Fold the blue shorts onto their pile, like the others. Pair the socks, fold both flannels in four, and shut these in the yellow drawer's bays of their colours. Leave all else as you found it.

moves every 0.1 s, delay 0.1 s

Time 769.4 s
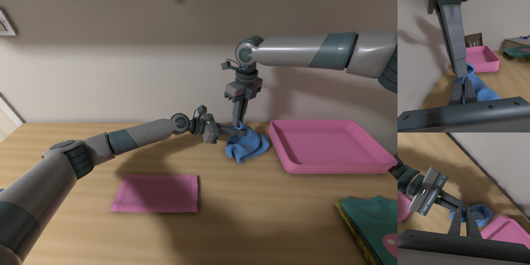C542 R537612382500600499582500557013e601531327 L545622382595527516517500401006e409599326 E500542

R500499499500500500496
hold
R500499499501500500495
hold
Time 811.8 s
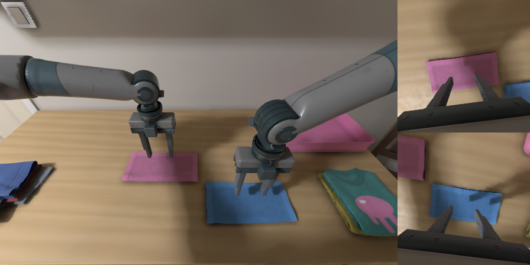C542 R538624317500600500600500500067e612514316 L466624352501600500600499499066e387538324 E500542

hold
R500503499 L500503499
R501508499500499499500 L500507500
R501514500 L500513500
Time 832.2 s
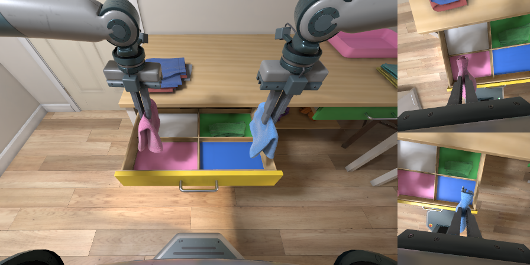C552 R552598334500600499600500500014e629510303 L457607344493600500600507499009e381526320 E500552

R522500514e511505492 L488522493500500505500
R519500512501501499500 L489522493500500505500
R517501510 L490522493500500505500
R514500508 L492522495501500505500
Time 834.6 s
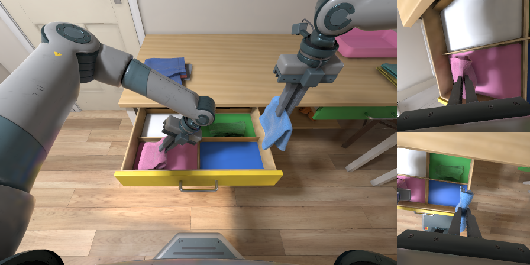C552 R562598340500600500600500499014e634512299 L465651341439579500579561500009e433553341 E500552

Re499500502 L518513499500501507500e538516500
L519513499501501505500e535515499
L519513499501501504500
R499497500 L520510500500500504500
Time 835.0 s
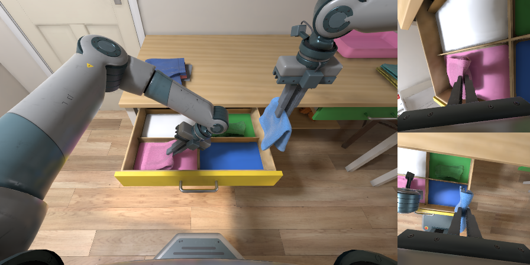C552 R562599340500600500600500499014e634512299 L472657341433575501575567499009e446559341 E500552

L518510500500500504500
L516509499500500504500
L513507499
L510504498501500502500
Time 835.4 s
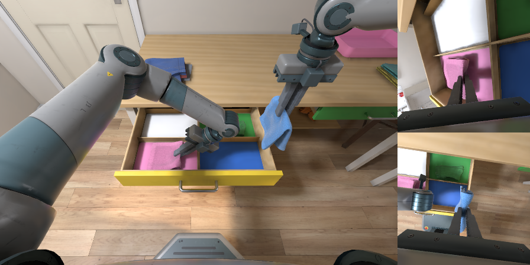C552 R562598341500600500600500499014e634512299 L478660341430571500571570499009e455564340 E500552

L505502498
hold
hold
hold
hold
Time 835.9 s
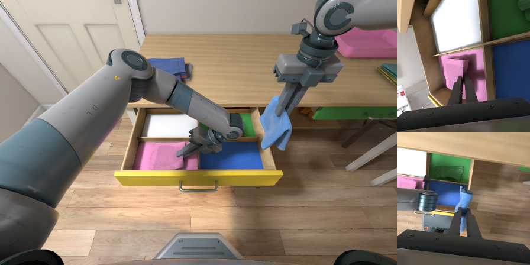C552 R562598341500600500600500499014e634512299 L479661341429571501571571500009e457565339 E500552

hold
L499499500
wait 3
L501500500
L503500500
L506499500499500499500
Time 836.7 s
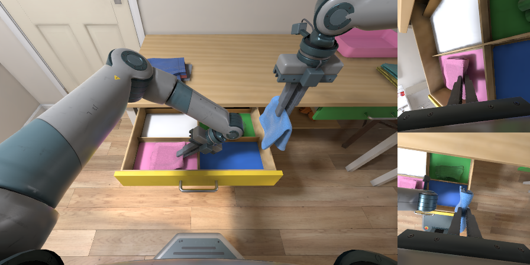C552 R562598341500600500600500499014e634512299 L479661341429571501571571500009e457565339 E500552

L509499500499500498500
L510498501500500497500
L510498500
L509498501500500498500
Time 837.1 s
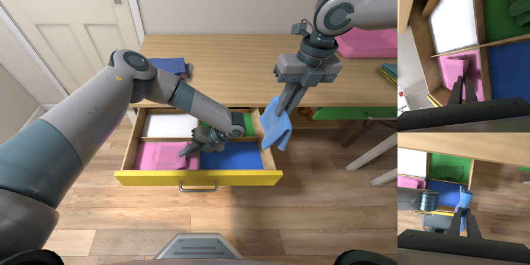C552 R562598341500600500600500499014e634512299 L483661342431572500572569499009e458565339 E500552

L508498501500500498500
L506499501
L504499500500500499500
hold
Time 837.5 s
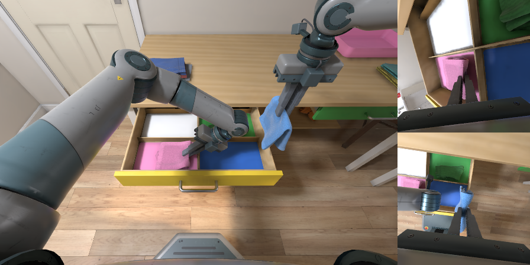C552 R562598341500600500600500499014e634512299 L486660342433574500574567499009e459565339 E500552

hold
hold
L497492499500500498500
L495485499500500496500
L491476499500500494500e479476505
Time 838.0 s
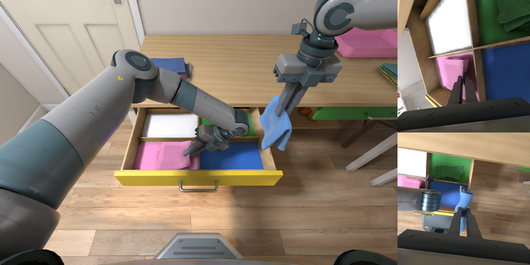C552 R562598341500600500600500499014e634512299 L485658342434575500575566499009e457563339 E500552

L489471499500500493500
L486468499500500492500
L485469498500499492500
L484470499500499492500
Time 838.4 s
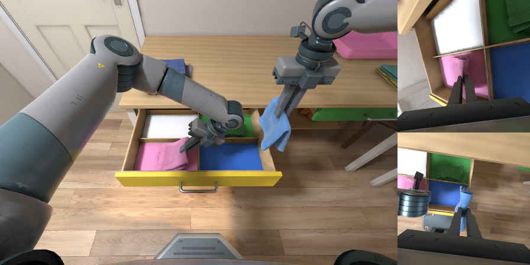C552 R562600341500600500600500499014e634513300 L481650342441581501581559499008e446554341 E500552

L483471499500500492500
L480470499500500493500
L478469499500500495500
L476469499499499496500
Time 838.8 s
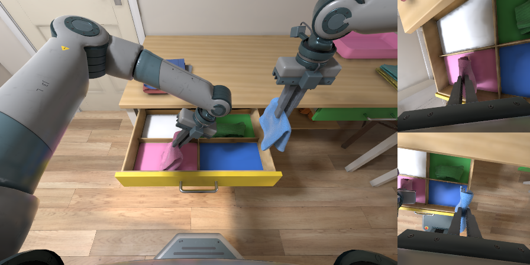C552 R562600341500600500600500499014e634513300 L476641342448586501586552499008e432546341 E500552

L475469499499500497500
L474469498500500497500
L473470498500500497500e465476490
L472471498500500497500
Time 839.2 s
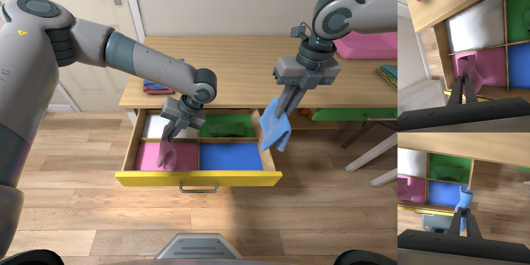C552 R562600341500600500600500499014e634513300 L466628342452588501588548499008e419537338 E500552

L471473498500500497500
L470477498500499497500
L470483498500499497500
L469488499499500497500
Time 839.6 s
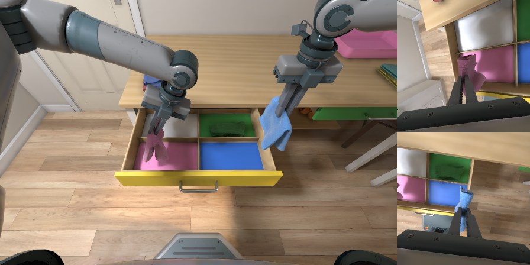C552 R562599341500600500600500499014e634513299 L456620341456590501590544500008e406530333 E500552

L469492499
L467495499500500500500
L465497499
L464497498500500502500
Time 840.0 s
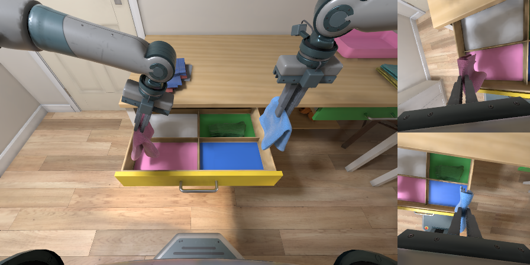C552 R562599341500600500600500499014e634513299 L445618341457590500590543500008e394529328 E500552

L463497498500500502500
L463497499500500502500e473498484
L463498500500500502500e474498483
L466499500500500502500
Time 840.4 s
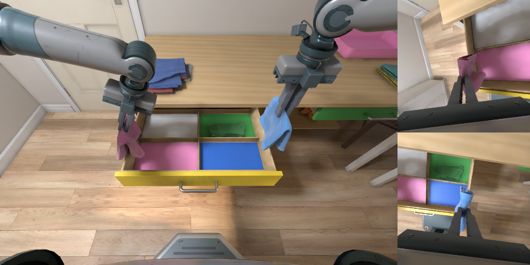C552 R562599341500600500600500499014e634513299 L432617341455589500589545500008e384529322 E500552

L470499500500500502500
L475499500
L482499499
L489499499
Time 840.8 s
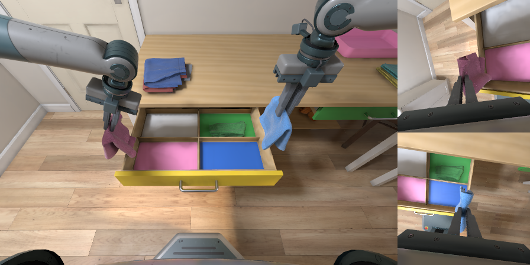C552 R562598341500600500600500499014e634512299 L423616342454589500589546500008e377529317 E500552

hold
hold
hold
hold
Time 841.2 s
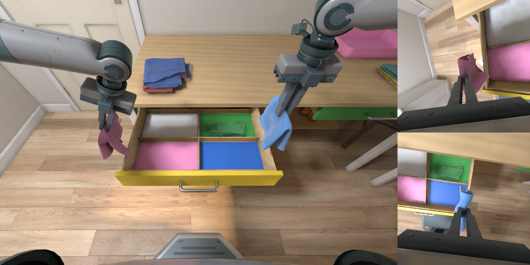C552 R562598341500600500600500499014e634512299 L421616342454589500589546499008e376529317 E500552

hold
hold
hold
hold
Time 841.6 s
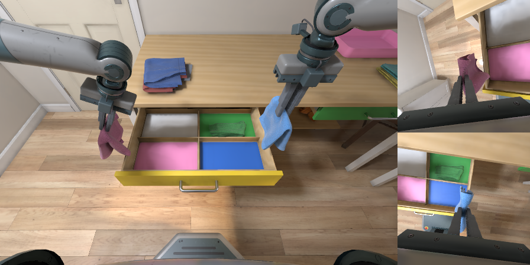C552 R562598341500600500600500499014e634512299 L421616342453589500589547500008e376529317 E500552

hold
hold
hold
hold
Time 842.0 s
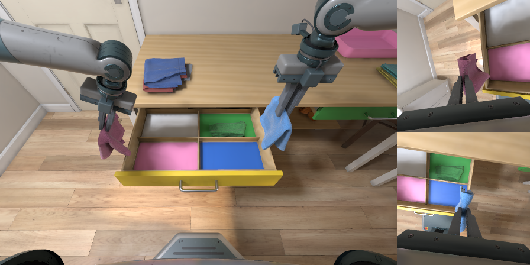C552 R562598341500600500600500499014e634512299 L421616342453589500589547500008e376529317 E500552

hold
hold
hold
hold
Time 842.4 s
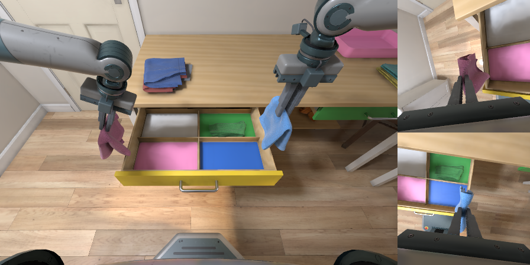C552 R562598341500600500600500499014e634512299 L421616342453589500589547500008e376529317 E500552

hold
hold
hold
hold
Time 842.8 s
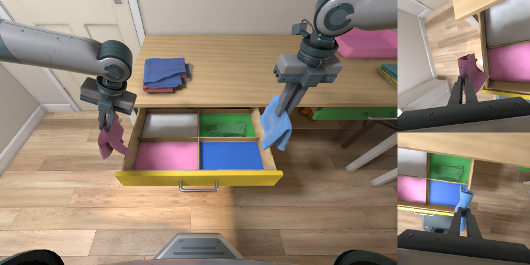C552 R562598341500600500600500499014e634512299 L421616342453589500589547500008e376529317 E500552

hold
L508497499500500498500
L517494499500500495500
L528491500500500491500
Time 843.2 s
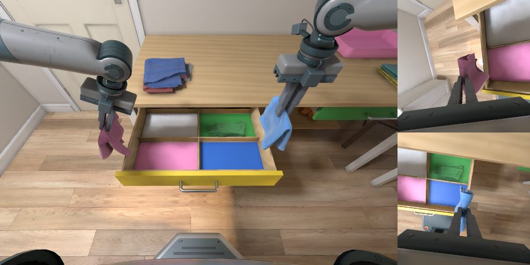C552 R562598341500600500600500499014e634512299 L422616342455589500589545500008e377528317 E500552

L535490500500500489500
L539490501500500487500
L541492500500500487500e508497505
L541493500500500487500
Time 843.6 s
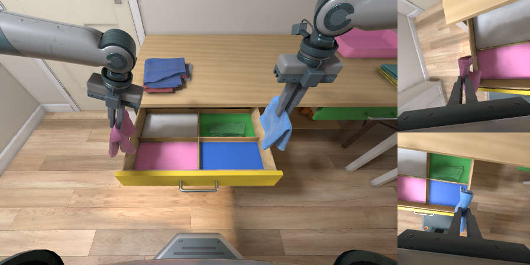C552 R562598341500600500600500499014e634512299 L435613342467594500594533500008e379527319 E500552

L542494499500500487500
L542495498500500486500
L542497498500500486500
L542498498500500486500
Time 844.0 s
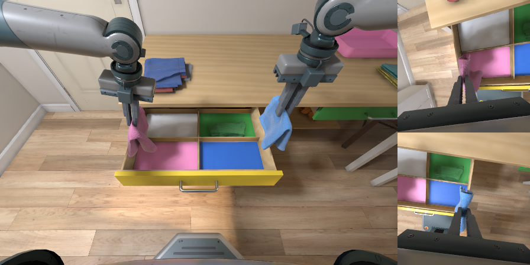C552 R562598341500600500600500499014e634512299 L451611342484599500599516500008e382528321 E500552

L542499499500500486500
L541500500500500486500e508507507
L540501499500500487500
L540502498501500487500
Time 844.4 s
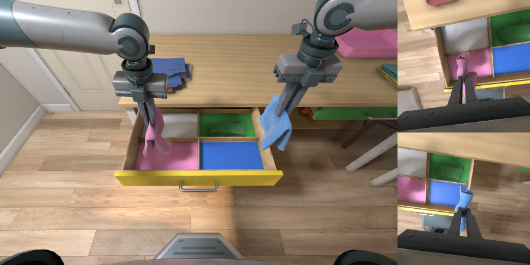C552 R562599341500600500600500499014e634512299 L464611342497600500600503500008e385530323 E500552

L540503498501500487500
L541505498500500487500
L541505499500500486500
L541506499500500486500
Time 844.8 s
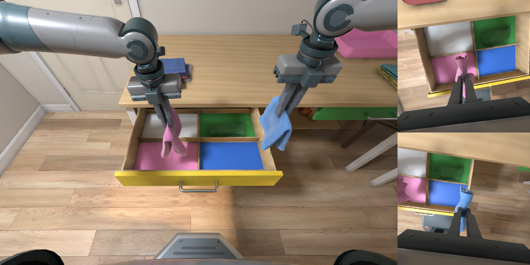C552 R562599341500600500600500499014e634513299 L479613342512599500599488500008e388535327 E500552

L541505500500500487500
L538506499500500488500e511516508
L534507499500500489500
L527506499501500491500
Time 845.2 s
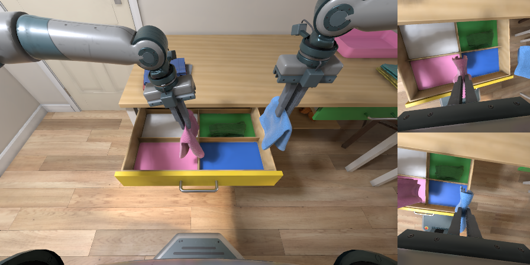C552 R562599341500600500600500499014e634513299 L493615342527596500596473500008e392541329 E500552

L520505499501500493500
L511503498
hold
hold
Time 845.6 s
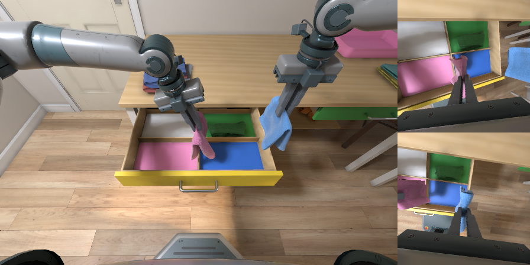C552 R562599341500600500600500499014e634513299 L500617342533594500594467500008e393544330 E500552

L499499499500500499500
hold
hold
L502504499500500498500
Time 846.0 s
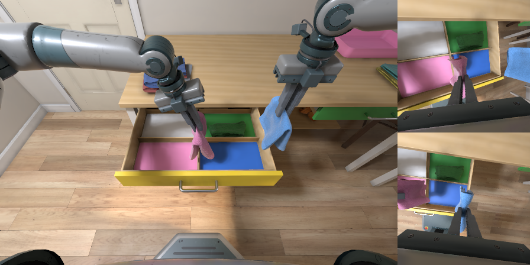C552 R562599341500600500600500499014e634513299 L500617342534594500594466500008e393544330 E500552

L504510499500500497500
L506517498500500495500
L506521498500500494500
L505523498500500493500
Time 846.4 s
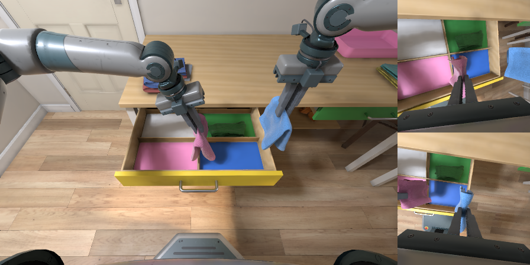C552 R562599341500600500600500499014e634513299 L501621342537593500593463500008e392549330 E500552

L504523498500500493500
L503521499500500493500
L501518500500500493500e491519494
L497516500
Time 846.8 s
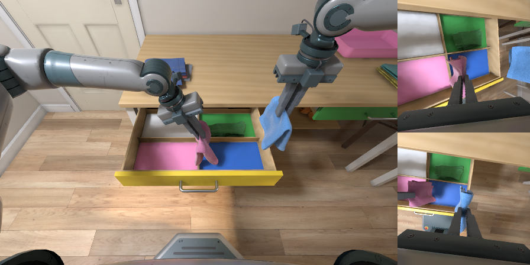C552 R562599341500600500600500499014e634513299 L503631341545589500589455500008e389558329 E500552

L493515499500500496500
L487514498
L481513499500500498500
L477511499
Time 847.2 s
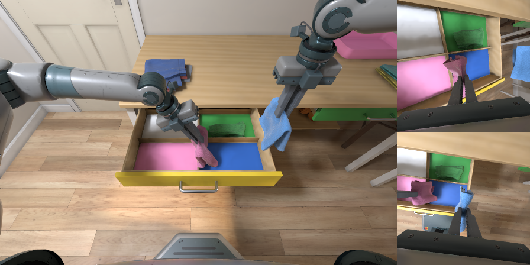C552 R562600341500600500600500499014e634513300 L500636341548588499588452500008e384563325 E500552

L475512499500500498500
L475512498
L477512498
L479512498500500499500
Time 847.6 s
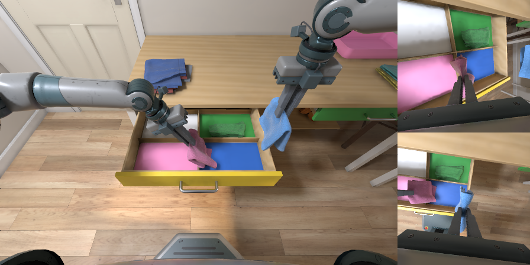C552 R562600341500600500600500499014e634513300 L491641341550587499587450500008e376566320 E500552

L480512499
L480513500
L480515500
L480515499
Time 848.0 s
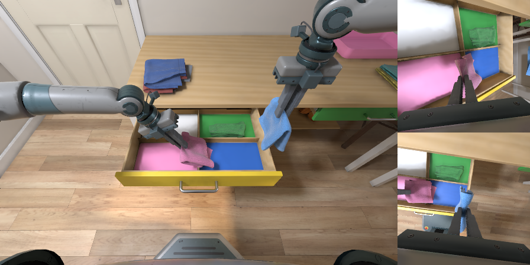C552 R562600341500600500600500499014e634513300 L484646341550586499586450500008e371568315 E500552

L481515499
L481514499e489503491
L481514499
L480514500
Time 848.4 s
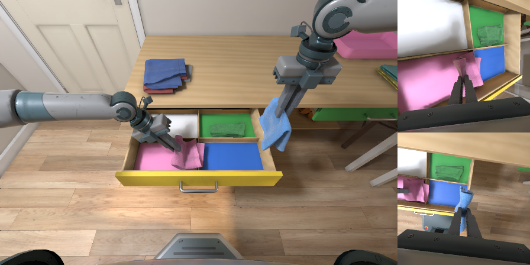C552 R562598341500600500600500499014e634512299 L477651341550586499586450500008e367568311 E500552

L480513500
L480514500
L480513499500500501500
L480512499
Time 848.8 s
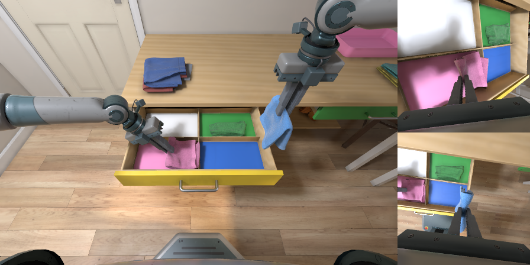C552 R562598341500600500600500499014e634512299 L471655341550586499586450500008e363570307 E500552

L480511499
L481511499500500501500
L483510499
L487507499
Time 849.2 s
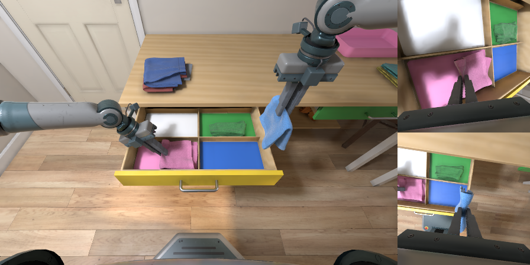C552 R562598341500600500600500499014e634512299 L464659341549587499587451500008e360571303 E500552

L491505499
L494502499
hold
hold
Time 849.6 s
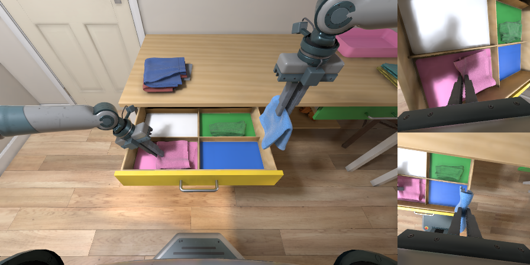C552 R562598341500600500600500499014e634512299 L460661341549587499587451500008e358571302 E500552

hold
hold
hold
L501500499
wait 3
L501499499501500501505
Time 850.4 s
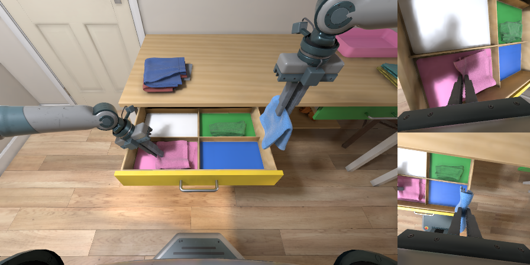C552 R562598341500600500600500499014e634512299 L460661341549587499587451500008e359572302 E500552

L502498499501500501510
L503497499
L504497500500500500508
L504497500
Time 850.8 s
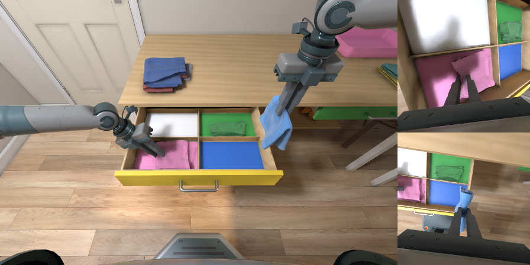C552 R562598341500600500600500499014e634512299 L461660341548588500588452500026e359571303 E500552

hold
L502498499
hold
hold
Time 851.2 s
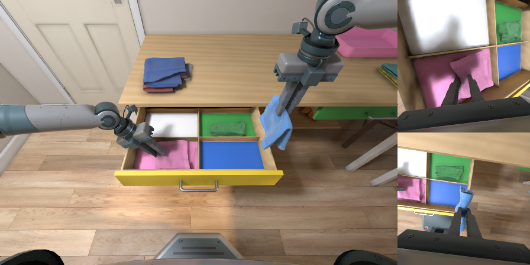C552 R562598341500600500600500499014e634512299 L462660341548587500587452500026e359571303 E500552

hold
L496495499
L493490499
L488485500500500499500e492489493
L486483500
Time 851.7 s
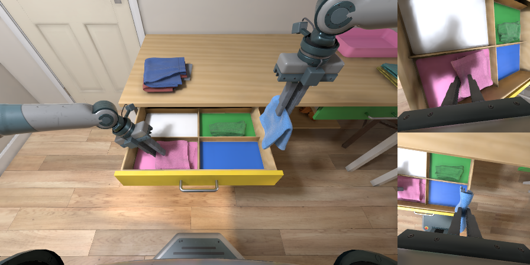C552 R562598341500600500600500499014e634512299 L459657341549587500587451500026e358569301 E500552

L486481501
L489479501
L493478501499500503500
L496478500500500506500
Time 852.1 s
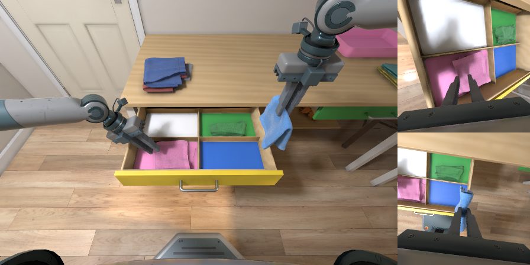C552 R562598341500600500600500499014e635512299 L456651342549587499587451500026e355565299 E500552

L498478500500500508500
L499478500500500509500
L500478500500500510500
L501478501500500510500
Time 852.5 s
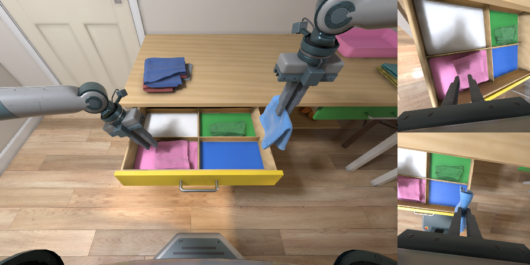C552 R562598341500600500600500499014e634512299 L455643342539592499592461500026e357560302 E500552

L503477501500500510500
L505476502500500510500
L507477502500500509500e518478520
L507479501500501508500
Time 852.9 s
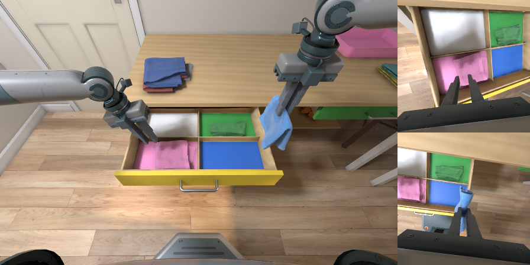C552 R562598341500600500600500499014e634513299 L457635343527596500596473500026e362554308 E500552

L507483500500501507500
L506488500500500505500
hold
hold
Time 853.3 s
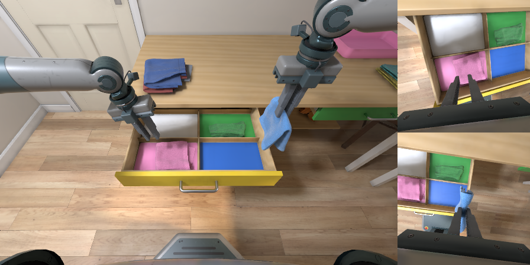C552 R562599341500600500600500499014e634513300 L459632343521598500598479500026e366549312 E500552

hold
L507499500500500501503
L515499500500500502507
L525500501501500503500
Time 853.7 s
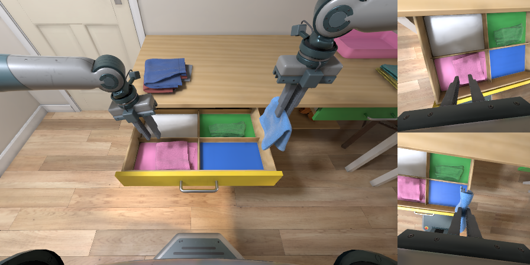C552 R562599341500600500600500499014e635513300 L462632344520598499598480500033e369549315 E500552

L531501502501500504505
L535503503501501504500
L535505503500501505504
L533507503500500505500e541499526
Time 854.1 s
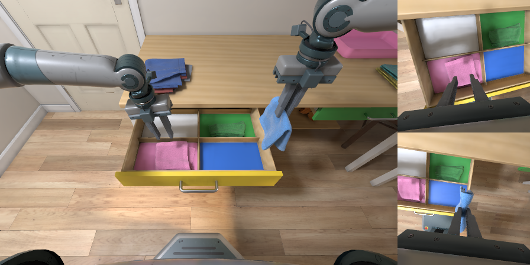C552 R562599341500600500600500499014e634513300 L474633345514599500599486499042e381549324 E500552

L531507503500500504505e541499523
L529508503501500504500
L528509503501500504504
L527510503501500504500
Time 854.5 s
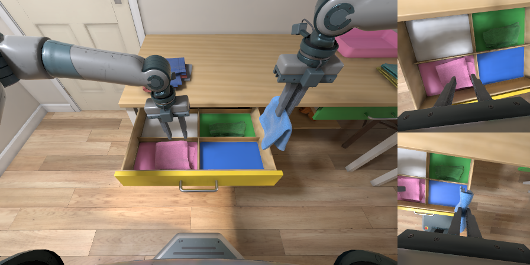C552 R562598341500600500600500499014e634512299 L483635346510600500600490499051e395548332 E500552

L526511503500500504505
L526511503500500504500
L526512503501500504500
L526514502501500503500
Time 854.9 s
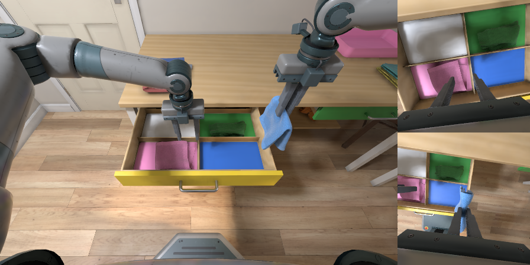C552 R562598341500600500600500499014e634512299 L492640348504600500600496499056e408550337 E500552

L525518502501500503504
L524522502500500502500
L522525502500500502500e530515506
L515527502
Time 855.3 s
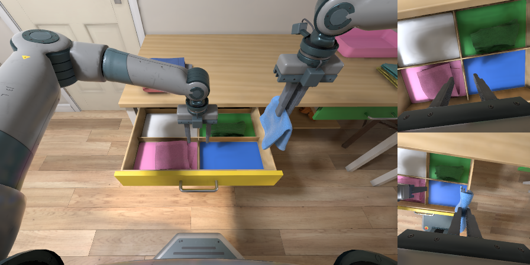C552 R562599341500600500600500499014e634512299 L501647349501600500600499499060e420555339 E500552

L508528501501500501500
L503527500
L501525500
L500520499
